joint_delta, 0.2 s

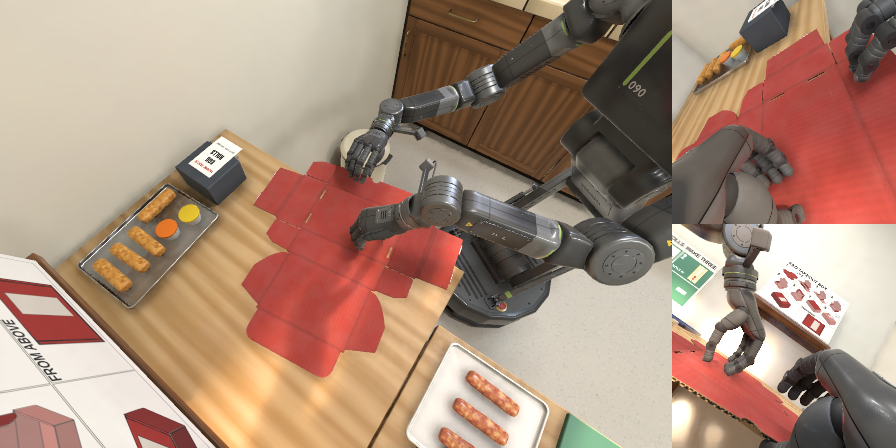R joints 22 22 -9 72 116 -43 -91, 589 -183 883, 59 57 -57, 41 40 82, 51, tips 15 13 125, 21 79 125, 4 79 125, -12 80 122, -28 82 109. L joints 57 0 -45 57 31 -64 10, 627 -24 878, 0 0 -100, -88 47 0, 30, tips 15 -24 124, 21 -69 125, 4 -69 125, -12 -70 122, -28 -72 109. Torso joints 322. Base. Camera 817 260 1539, -15 -45 -88, -94 33 -1

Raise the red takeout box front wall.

R517536457537480541570500t500500500i500500500m500500500r500500500l500500500 L492501497496496510501499t500499500i500500500m500500500r500499500l500500500
